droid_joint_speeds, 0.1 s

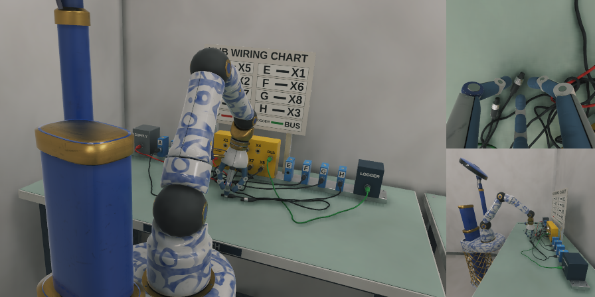R joints -23 31 -11 98 18 55 -21, 506 156 33, -6 14 -99, 92 40 0, 30, tips 0 -25 146, 19 11 146, -19 11 146. Torso joints 473. Base. Camera -485 -437 545, 81 51 -31, 55 -83 6

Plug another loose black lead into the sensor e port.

[0.37, 0.12, 0.14, -0.13, 0.24, 0.21, -0.50, 0.80, 0.000, 0.000, 0.000, 0.000, 0.000, 0.000, 0.000, 0.000, 0.000, 0.000, 0.000, 0.000, 0.00]
